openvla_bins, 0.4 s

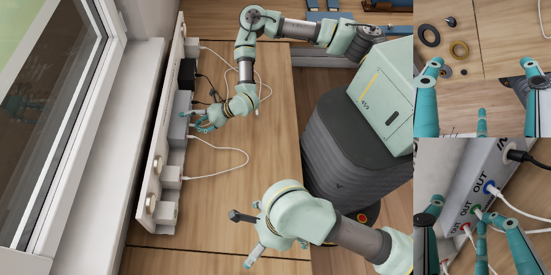R -38 -53 1105, -74 29 61, 67 42 61, 51, tips 0 -83 146, 9 3 146, -7 3 145. L 150 239 665, 4 51 86, -29 -82 50, 142, tips 0 82 147, 71 -41 147, -71 -41 147. Base. Camera 1690, -4 -51 -86

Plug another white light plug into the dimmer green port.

124 128 127 128 128 128 85 128 128 128 128 128 128 128 128 128 128 128 128 128 128 128 255 128 128 128 128 128 128 128 128 128 128 128 128
